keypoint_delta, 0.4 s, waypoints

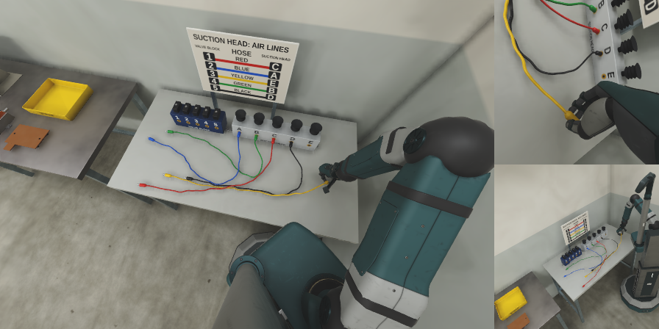R 371 818 282, 39 89 -24, -31 38 87, 11, tips 15 35 123, 24 61 125, 5 60 124. Base. Head 53 66. Camera 924, 0 91 41, 100 0 0

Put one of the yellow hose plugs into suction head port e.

R471511537522493520521489495t500524490i497488496m500487494 B500500500 E499500
